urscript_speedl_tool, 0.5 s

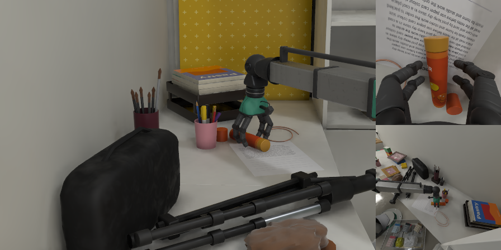R 195 565 1762, -5 100 7, -85 0 -52, 62, tips 18 -39 147, 18 39 147, -18 39 147, -18 -38 146. Camera 592, -1 28 96, 100 3 0

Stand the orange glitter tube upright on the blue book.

speedl(in_tool([0.000, 0.000, 0.000, 0.00, 0.00, 0.00]), a=5)
rq_move(183)
set_thumb([0.000, 0.028, 0.000])
set_index([0.000, -0.027, 0.000])
set_middle([0.000, -0.026, 0.000])
set_ring([0.000, 0.027, 0.000])
